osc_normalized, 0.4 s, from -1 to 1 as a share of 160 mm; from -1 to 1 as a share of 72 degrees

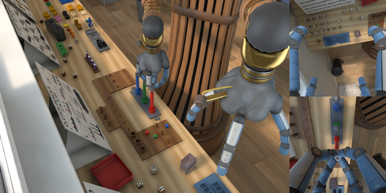R 505 -23 185, 0 0 -100, -19 98 0, 13, tips 0 -16 178, 16 0 178, 0 17 179, -17 0 178. L 849 360 480, 0 0 -100, 0 -100 0, 195, tips 0 110 179, 110 0 179, 0 -110 179, -110 0 179. Camera 1302 361 1020, -61 -33 -72, -45 89 -2

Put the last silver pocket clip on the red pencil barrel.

[0.003, 0.001, -0.061, 0.000, 0.000, 0.000, 1.00, 0.000, 0.000, 0.000, 0.000, 0.000, 0.000, 0.000, 0.000, 0.000, 0.007, 0.005, -0.001, 0.000, 0.000, 0.000, 0.000, 0.000, 0.000, -1.00, 0.000, 0.000, 0.000, 0.000, 0.000, 0.000, 0.000, 0.000, 0.000, 0.000, 0.000, 0.000]
